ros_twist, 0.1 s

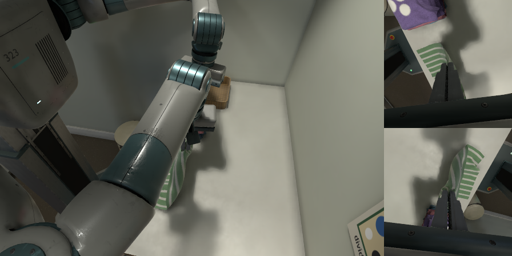R 526 -47 274, -9 19 -98, -98 -18 6, 3. L 528 102 274, -9 -11 -99, 98 -18 -7, 2. Base. Camera 623 -424 772, -14 66 -74, 98 19 -1

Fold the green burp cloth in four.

right_twist: {linear: {x: 0.141, y: 0.005, z: -0.127}, angular: {x: 0.00, y: 0.00, z: 0.00}}
right_gripper: {position: 0.003}
left_twist: {linear: {x: 0.144, y: -0.006, z: -0.109}, angular: {x: -0.01, y: -0.09, z: 0.07}}
left_gripper: {position: 0.000}
cmd_vel: {linear: {x: 0.000, y: 0.000}, angular: {z: 0.00}}
